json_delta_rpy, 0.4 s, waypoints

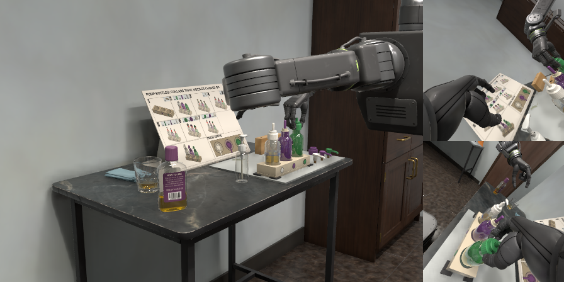R 440 -129 149, 0 0 -100, 21 98 0, 27, tips 12 19 104, 20 58 105, 5 59 106, -9 35 49, -18 34 44. L 474 140 222, 48 -43 -77, -57 52 -64, 25, tips 6 -21 104, 17 -79 105, 5 -37 53, -9 -36 47, -17 -35 42. Base. Camera -310 1153 397, 65 -73 -20, -75 -66 -1

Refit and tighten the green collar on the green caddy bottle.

{"right": {"position": {"x": -0.2, "y": 0.1, "z": 2.2}, "rotation": {"roll": -0.1, "pitch": 0.0, "yaw": 0.2}, "grip": 0.14, "thumb": {"thumb_x": 1.1, "thumb_y": 11.2, "thumb_z": -2.1}, "index": {"index_x": -0.9, "index_y": -5.1, "index_z": -1.1}, "middle": {"middle_x": -0.8, "middle_y": -7.1, "middle_z": -2.0}, "ring": {"ring_x": 0.2, "ring_y": 0.9, "ring_z": -1.1}, "little": {"little_x": -0.2, "little_y": 0.8, "little_z": -1.6}}, "left": {"position": {"x": 0.0, "y": 0.1, "z": -0.1}, "rotation": {"roll": -0.1, "pitch": 0.0, "yaw": 0.0}, "grip": 0.31, "thumb": {"thumb_x": 0.1, "thumb_y": -0.1, "thumb_z": 0.0}, "index": {"index_x": 0.0, "index_y": 0.1, "index_z": 0.0}, "middle": {"middle_x": 0.0, "middle_y": 0.0, "middle_z": -0.1}, "ring": {"ring_x": -0.3, "ring_y": 0.8, "ring_z": -0.3}, "little": {"little_x": -0.5, "little_y": 0.0, "little_z": 0.0}}, "base": {"forward": 0.0, "left": 0.1, "turn_left": 0.0}}
